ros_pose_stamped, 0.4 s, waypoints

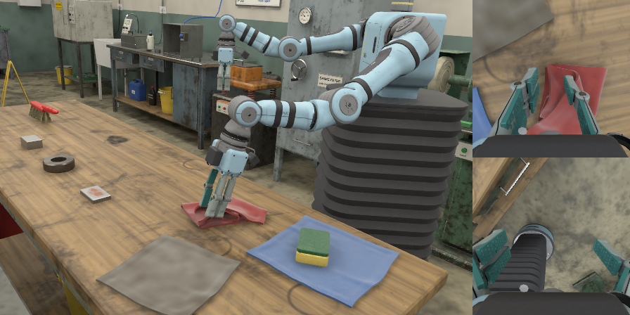R 553 -212 208, 0 0 -100, 0 -100 0, 120. L 533 468 57, 28 12 -95, 57 -82 7, 40. Camera 462 1321 484, 2 -94 -34, -100 -4 5
right_pose: {position: {x: 0.5527, y: -0.2122, z: 0.2077}, orientation: {x: 1.000, y: 0.000, z: -0.001, w: 0.000}}
right_gripper: {position: 0.1199}
left_pose: {position: {x: 0.5332, y: 0.4682, z: 0.0566}, orientation: {x: -0.942, y: -0.298, z: -0.153, w: 0.013}}
left_gripper: {position: 0.0395}

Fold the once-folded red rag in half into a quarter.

right_pose: {position: {x: 0.5527, y: -0.2118, z: 0.2080}, orientation: {x: 1.000, y: 0.000, z: -0.001, w: 0.000}}
right_gripper: {position: 0.1200}
left_pose: {position: {x: 0.5385, y: 0.4706, z: 0.0708}, orientation: {x: -0.942, y: -0.298, z: -0.155, w: -0.001}}
